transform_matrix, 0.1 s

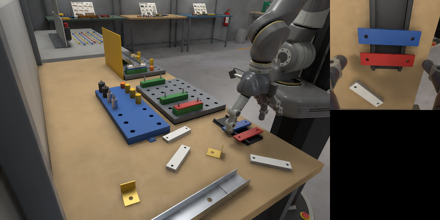R 322 212 923, -2 0 -100, -92 -40 2, 135, tips 0 -80 176, 30 124 158, 0 78 178, -30 125 157. Base. Camera 677 758 1282, -12 -87 -48, -99 12 3
matrix: 0.395 -0.918 -0.022 0.322 -0.919 -0.395 -0.004 0.212 -0.005 0.022 -1.000 0.923; gripper: 0.135; thumb: 0.000 -0.080 0.176; index: 0.030 0.124 0.158; middle: 0.000 0.078 0.178; ring: -0.030 0.125 0.157
base: 0.000 0.000 0.000

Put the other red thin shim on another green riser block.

matrix: 0.396 -0.918 -0.023 0.314 -0.918 -0.396 -0.004 0.218 -0.006 0.023 -1.000 0.920; thumb: 0.000 -0.081 0.176; index: 0.030 0.124 0.157
